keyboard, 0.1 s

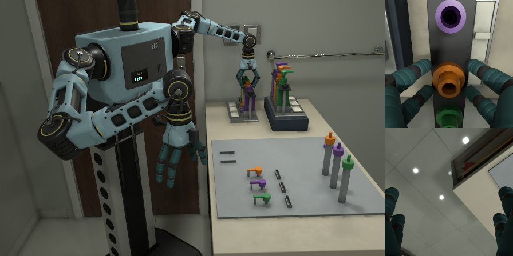R -46 472 764, 0 100 0, 64 0 77, 112, tips 19 -66 131, 19 66 131, -19 66 131, -19 -66 131. L 256 567 1703, 0 100 0, -100 0 1, 39, tips 19 28 132, 19 -28 131, -19 -28 131, -19 27 131. Base. Camera 720, -2 43 90, 100 4 0

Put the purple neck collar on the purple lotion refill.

L> r3 x1
